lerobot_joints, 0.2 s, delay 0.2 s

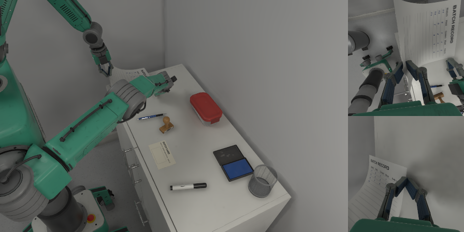R joints 95 -21 24 40 20 -33 16, 636 165 833, 15 63 -77, -17 -75 -64, 0. L joints 145 12 8 120 -35 -24 -67, 455 287 940, 11 -2 -99, 98 -14 11, 3. Torso joints 309. Base. Camera 161 -704 1709, 38 56 -73, 83 -56 1
{"right_j1.pos": 94.7, "right_j2.pos": -21.0, "right_j3.pos": 24.2, "right_j4.pos": 40.3, "right_j5.pos": 20.1, "right_j6.pos": -32.9, "right_j7.pos": 16.5, "right_grip.pos": 0, "left_j1.pos": 145.3, "left_j2.pos": 12.0, "left_j3.pos": 8.1, "left_j4.pos": 119.7, "left_j5.pos": -34.9, "left_j6.pos": -23.8, "left_j7.pos": -67.4, "left_grip.pos": 3, "t1.pos": 309.5, "forward.pos": 0.0, "left.pos": 0.0, "turn_left.pos": 0.0}

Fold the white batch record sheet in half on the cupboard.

{"right_j1.pos": 94.6, "right_j2.pos": -21.0, "right_j3.pos": 24.2, "right_j4.pos": 40.4, "right_j5.pos": 20.1, "right_j6.pos": -32.9, "right_j7.pos": 16.4, "right_grip.pos": 0, "left_j1.pos": 141.2, "left_j2.pos": 13.8, "left_j3.pos": 12.4, "left_j4.pos": 109.9, "left_j5.pos": -31.7, "left_j6.pos": -37.4, "left_j7.pos": -70.9, "left_grip.pos": 0, "t1.pos": 309.4, "forward.pos": -0.1, "left.pos": 0.0, "turn_left.pos": 0.0}
